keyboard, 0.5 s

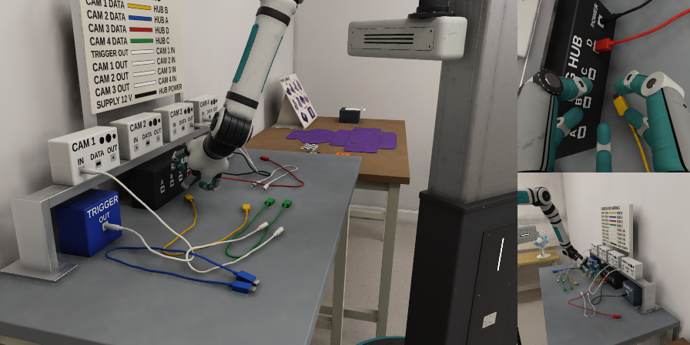R -160 321 1070, -42 59 69, 7 78 -62, 52, tips 0 -34 146, 32 -10 147, 20 28 147, -20 28 147, -32 -11 147. Base. Camera 401, 0 29 96, 100 0 0

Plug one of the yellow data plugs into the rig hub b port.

> a2 f9 w1 e1
